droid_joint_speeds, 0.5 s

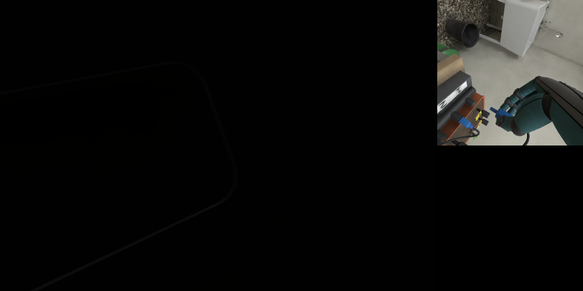R joints 69 -48 89 134 -37 -42 0, 480 230 1007, 88 -14 -45, 14 99 -3, 8, tips 13 27 104, 18 47 106, 3 48 105. Torso joints 535. Base. Camera -14 125 1544, 71 -32 -63, -41 -91 0

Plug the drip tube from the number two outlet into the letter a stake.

[-0.10, 0.38, -0.27, -0.45, -0.90, 0.35, 0.57, 1.00, 0.000, 0.000, 0.000, 0.000, 0.000, 0.000, 0.000, 0.000, 0.000, -0.002, 0.000, 0.000, 0.000]
